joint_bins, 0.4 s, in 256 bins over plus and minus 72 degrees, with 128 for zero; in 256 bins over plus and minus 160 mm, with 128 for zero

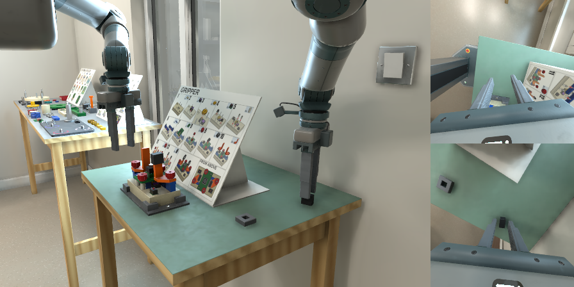R joints 75 37 -111 79 -98 59 -64, 636 -283 37, -1 0 -100, 93 37 0, 33. L joints 78 39 -126 138 -131 70 -140, 331 190 100, 0 0 -100, 94 34 0, 50. Torso joints 918. Base. Camera -1 -801 367, 55 80 -25, 83 -56 0

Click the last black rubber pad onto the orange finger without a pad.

126 127 128 126 128 127 127 66 128 128 128 128 128 128 128 99 128 128 128 128
